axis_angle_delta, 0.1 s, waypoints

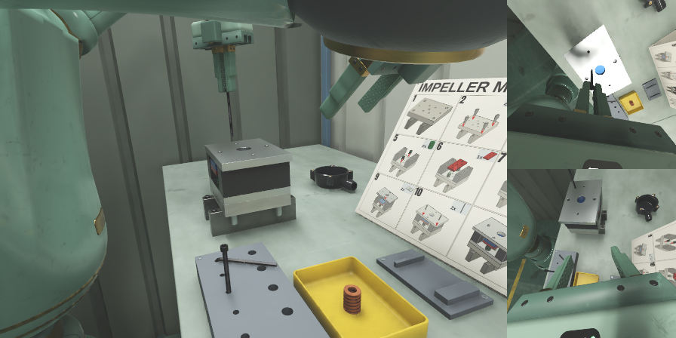R 510 -117 248, -23 67 -71, 95 32 0, 70. L 399 137 283, 0 -1 -100, 69 -72 0, 9. Base. Camera 265 -479 287, 26 92 -27, 95 -29 -7

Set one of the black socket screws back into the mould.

right position: -0.1 0.0 0.0; rotation: -0.35 -0.65 0.68 0.1
left position: 0.5 1.0 -0.1; rotation: 0.18 0.01 0.98 2.5; gripper: 0.0
base: 0.0 0.0 0.0
